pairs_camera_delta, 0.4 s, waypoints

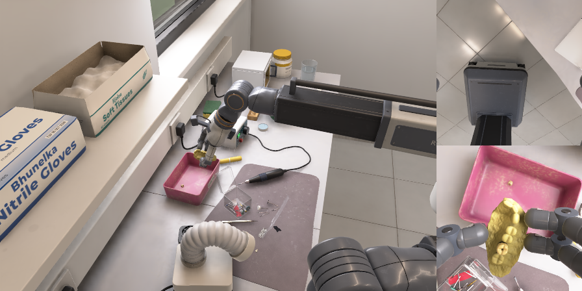R -48 29 1108, -41 63 66, 2 -72 70, 28, tips 0 -26 129, 12 20 131, -12 19 130. L 140 334 555, 3 79 61, -46 -54 71, 126, tips 0 75 145, 12 -74 147, -12 -74 147. Camera 856, -3 -79 -61

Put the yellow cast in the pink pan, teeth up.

R: position x=-42 y=+15 z=+58 rotation rx=-0.3 ry=+5.2 rz=+7.7 grip=-14 thumb thumb_x=+0 thumb_y=+4 thumb_z=-2 index index_x=+0 index_y=-5 index_z=-3 middle middle_x=+0 middle_y=-2 middle_z=+0 | L: position x=+0 y=+0 z=+0
